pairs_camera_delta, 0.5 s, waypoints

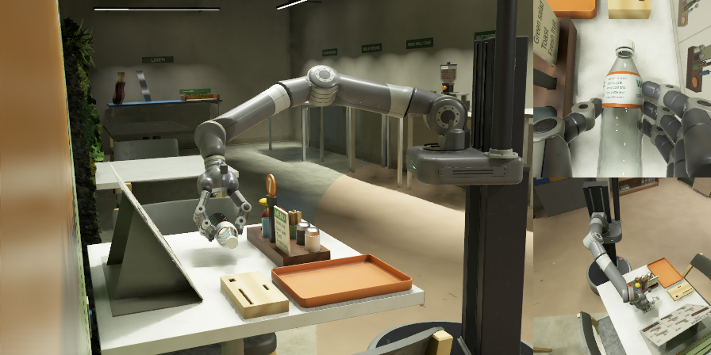R -113 138 1519, 17 92 -35, -96 8 -26, 51, tips 0 -38 175, 30 34 178, 0 37 178, -30 34 178. Base. Camera 1214, -3 -98 -18

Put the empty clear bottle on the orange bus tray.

position x=+5 y=+0 z=-12 rotation rx=+0.1 ry=+1.7 rz=+0.1 grip=-15 thumb thumb_x=+0 thumb_y=+10 thumb_z=-2 index index_x=+0 index_y=-4 index_z=-1 middle middle_x=+0 middle_y=-7 middle_z=-1 ring ring_x=+0 ring_y=-3 ring_z=-1 | base forward=+0 left=+0 turn_left=+0.0
